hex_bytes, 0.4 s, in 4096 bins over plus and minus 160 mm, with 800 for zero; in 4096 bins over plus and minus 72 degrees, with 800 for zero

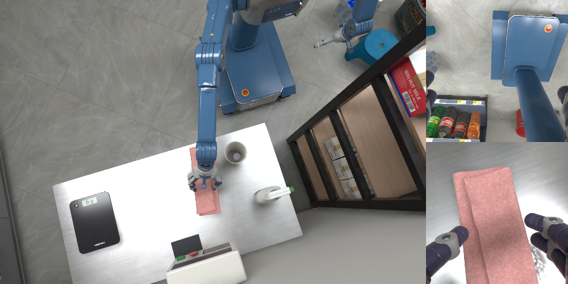R -36 1320 60, -5 87 -49, -100 -4 3, 63, tips 0 -39 146, 12 37 147, -12 44 146. L 533 1362 708, -7 97 24, -96 0 -29, 126, tips 0 75 145, 12 -74 147, -12 -74 147. Camera 1396, 0 98 18, 100 0 0

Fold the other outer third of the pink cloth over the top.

4F4BC852581D6768027208008008008008008008007B8810800800800800800800000800800800800800800800800800
